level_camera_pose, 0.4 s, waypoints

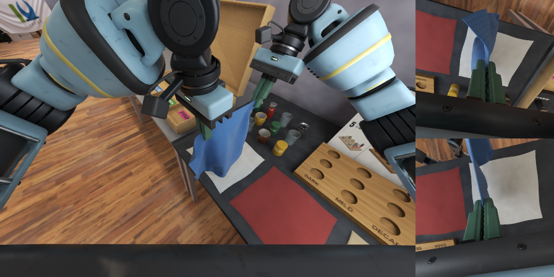R 135 226 333, -33 90 -28, -63 0 78, 2. L -5 229 217, 8 100 6, -63 0 78, 2. Base. Head 0 49. Camera 1321, 0 75 66, 100 0 0
R534556333467590472437500578002 L499557304508600506437500578002 B500500500 E500500

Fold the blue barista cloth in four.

R534556333467590473437500578000 L496557303508600506437500578005
